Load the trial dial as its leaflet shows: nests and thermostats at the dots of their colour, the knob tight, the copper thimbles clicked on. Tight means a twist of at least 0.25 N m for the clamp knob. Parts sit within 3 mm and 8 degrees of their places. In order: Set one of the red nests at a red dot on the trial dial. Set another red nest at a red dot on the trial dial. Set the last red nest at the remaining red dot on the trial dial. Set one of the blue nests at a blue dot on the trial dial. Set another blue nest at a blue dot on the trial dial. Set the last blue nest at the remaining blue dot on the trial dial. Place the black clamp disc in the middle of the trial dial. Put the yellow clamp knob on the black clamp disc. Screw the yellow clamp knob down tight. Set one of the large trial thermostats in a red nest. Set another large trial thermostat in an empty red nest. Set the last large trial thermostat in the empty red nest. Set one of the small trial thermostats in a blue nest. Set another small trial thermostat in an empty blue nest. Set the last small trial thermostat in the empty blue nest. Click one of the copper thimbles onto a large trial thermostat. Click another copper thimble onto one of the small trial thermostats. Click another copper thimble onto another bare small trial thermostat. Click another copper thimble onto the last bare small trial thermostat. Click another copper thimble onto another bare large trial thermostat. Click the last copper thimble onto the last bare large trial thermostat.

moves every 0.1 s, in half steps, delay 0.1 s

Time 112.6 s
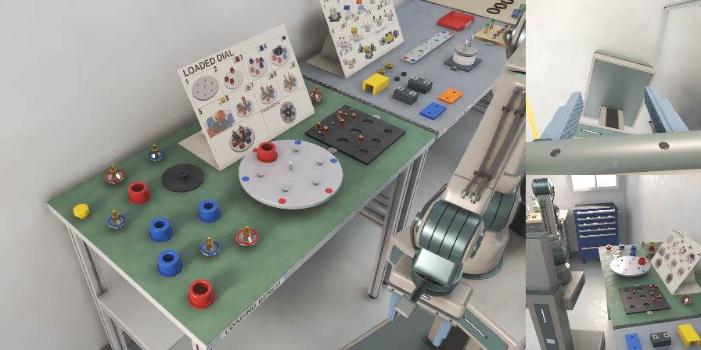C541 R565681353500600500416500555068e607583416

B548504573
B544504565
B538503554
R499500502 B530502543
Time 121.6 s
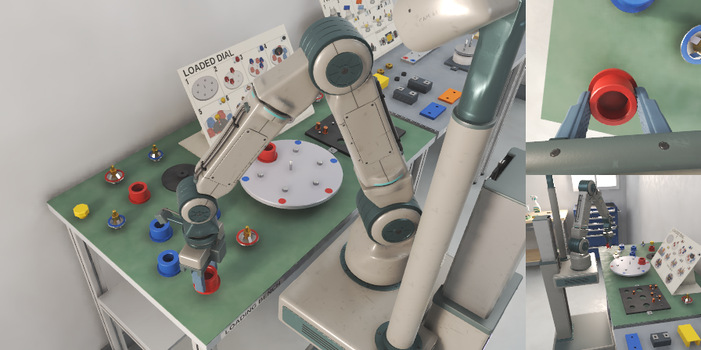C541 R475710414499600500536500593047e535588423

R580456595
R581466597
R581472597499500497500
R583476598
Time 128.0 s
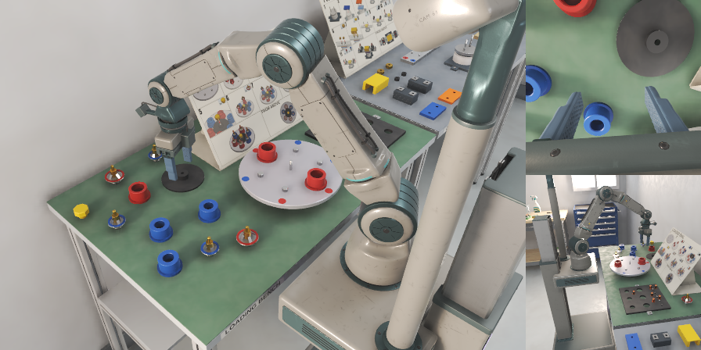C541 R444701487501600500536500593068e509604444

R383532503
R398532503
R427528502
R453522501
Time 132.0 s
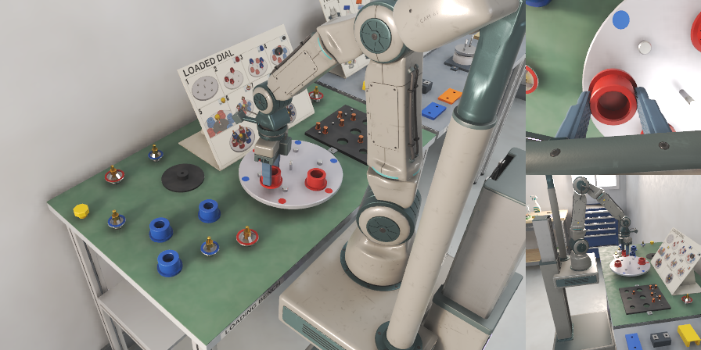C541 R512702481499600500536500593047e558583434

R525508498
hold
hold
R499498502
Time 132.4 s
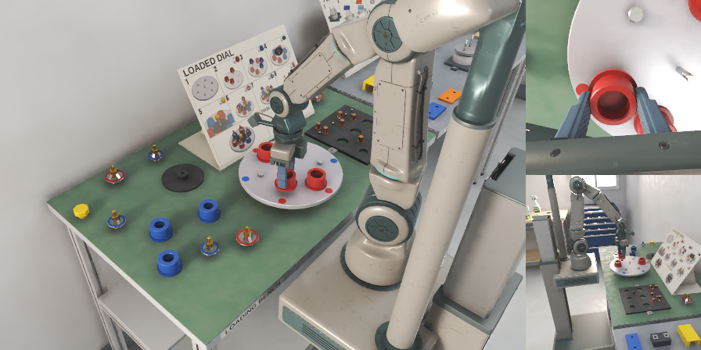C541 R517703481500600500536500593047e559583434

hold
hold
R500502500
R500506500
R500508500
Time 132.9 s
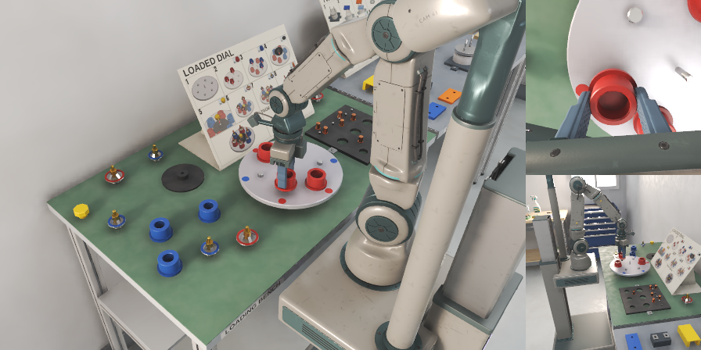C541 R517703481500600500536500593047e558583434

R499510502
R500510500
R500510500
R500510500
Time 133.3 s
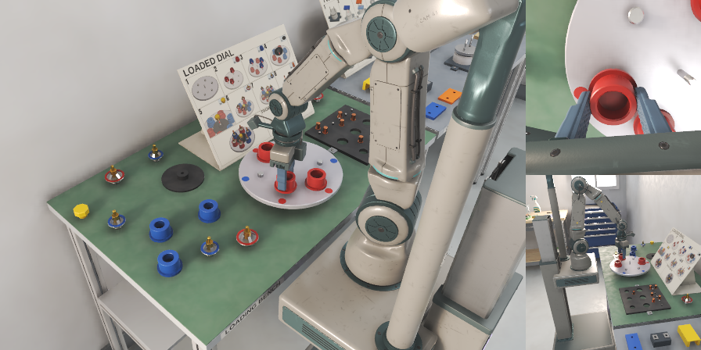C541 R517705481500600500536500593047e556583435

R500510500
R500510500
R500510500
R500506500
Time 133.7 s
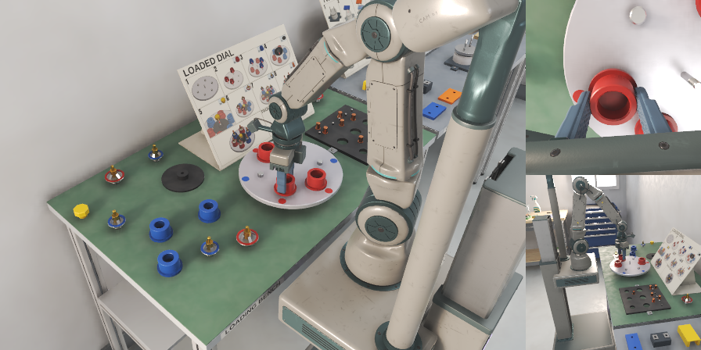C541 R516708481500600500536500593047e554584436

hold
hold
R500502500500500500510
hold
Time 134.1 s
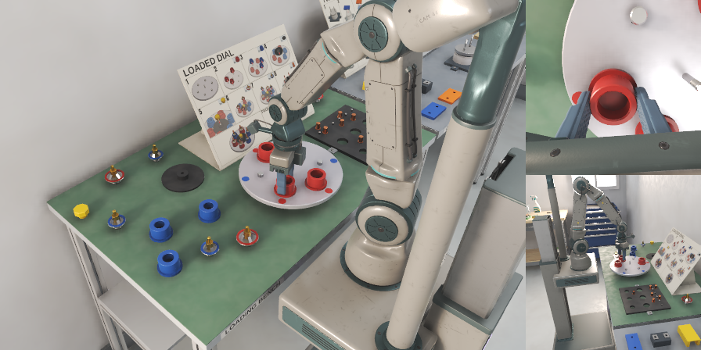C541 R516708481500600500536500593055e554584436

hold
hold
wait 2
R500478500
R496454498500500500511
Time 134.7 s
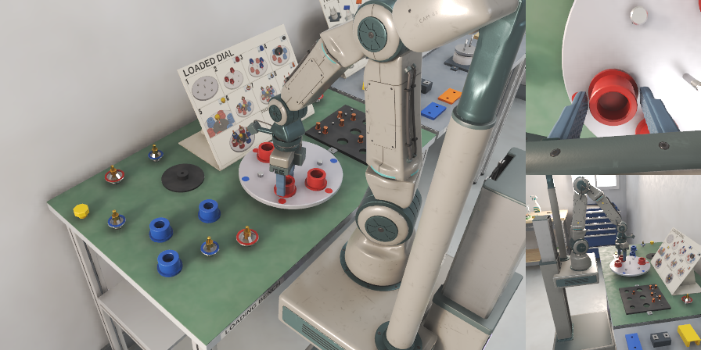C541 R516708481500600500536500593057e555584436

R478434481
R453432464
R425448443
R409472429
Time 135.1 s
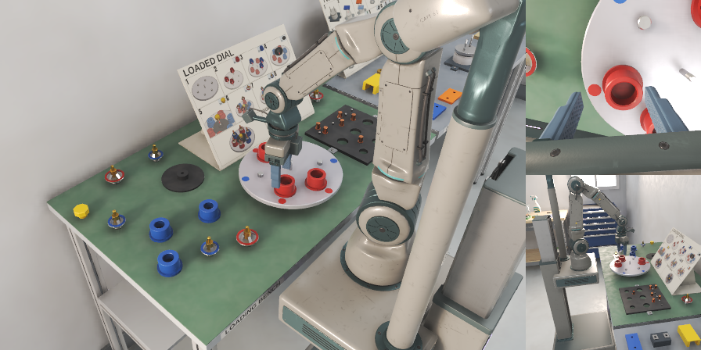C541 R510695476500600500536500593068e563582431

R400494420
R396506419
R398514420
R398520420
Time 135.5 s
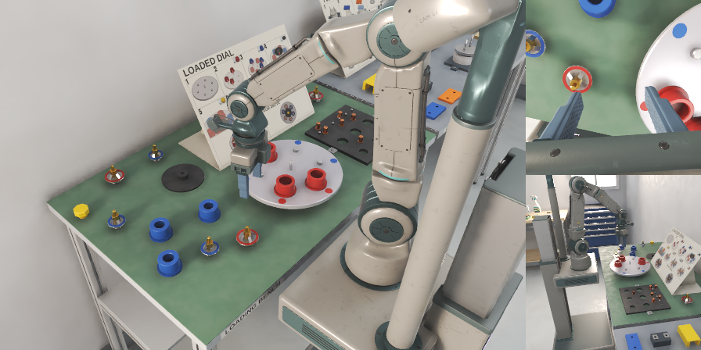C541 R490694460500600500536500593068e552584431

R398526420e415516489
R400530420
R399534422
R402536426
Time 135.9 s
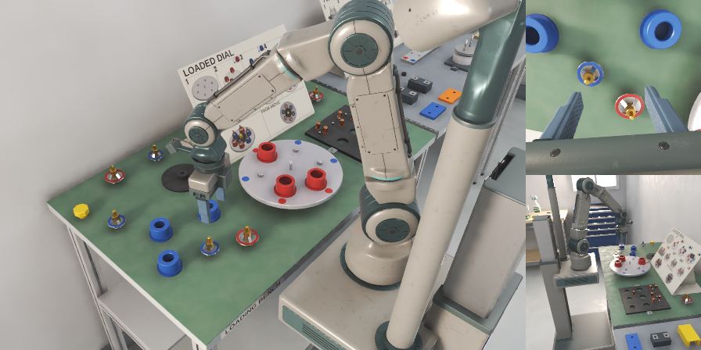C541 R469699443501600500536500593068e534588428

R412538432
R426538441
R447532457501500503500
R466526474
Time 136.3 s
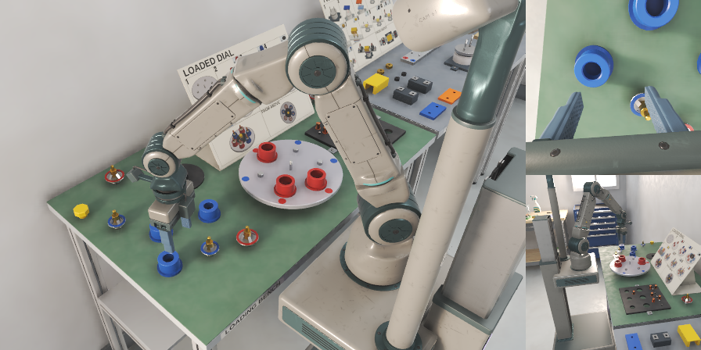C541 R452707430500600500536500593068e520595424

R483514488
R495506498
hold
hold
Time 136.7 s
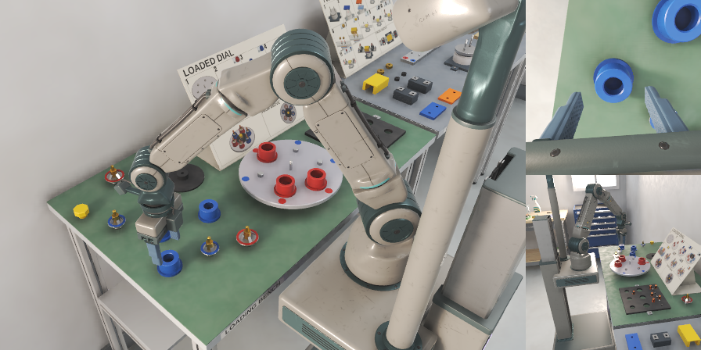C541 R448709428500600500536500593068e518596424

R499528502
R499554502
R502562501
R502546501500500500489
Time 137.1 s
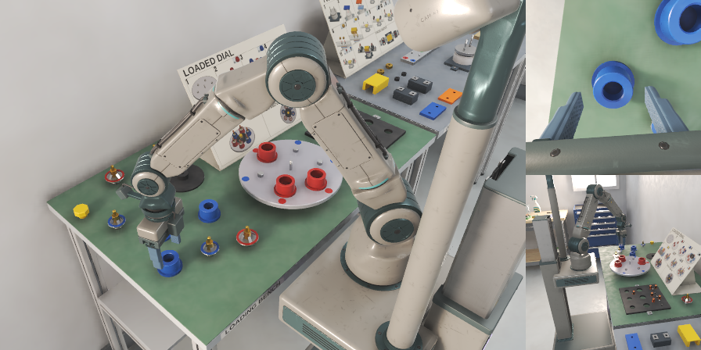C541 R448716428500600500536500593068e513599424

R502524501
R500508500500500500480
hold
hold
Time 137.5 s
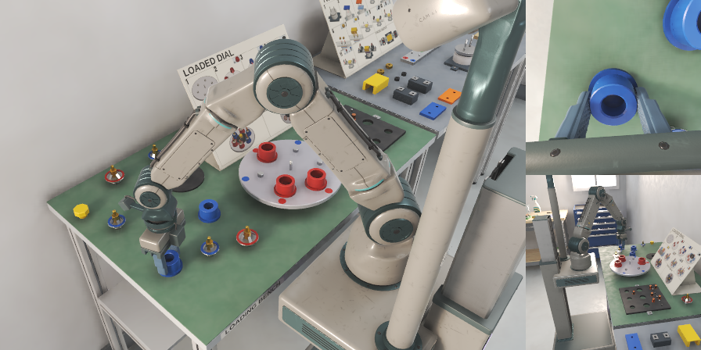C541 R448721428500600500536500593047e511600424

hold
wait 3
R503470503
R510440511
R535416531
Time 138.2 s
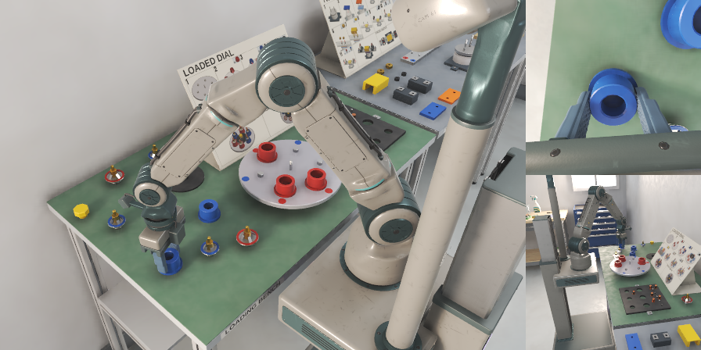C541 R449715429500600500536500593047e515598424

R560412553
R580420571
R591434580
R600452586
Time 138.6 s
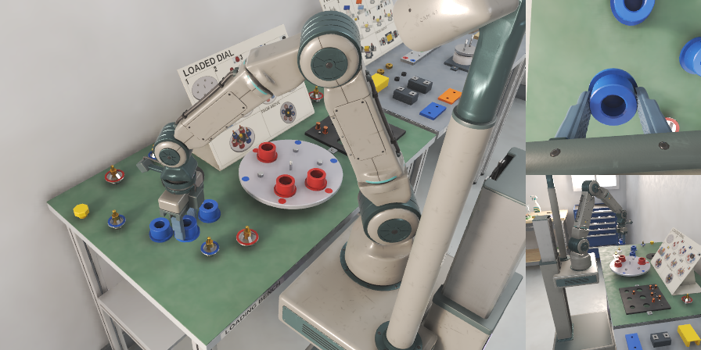C541 R464699442499600500536500593047e534588429

R603462589
R604472590
R606478591
R606484591499500497500
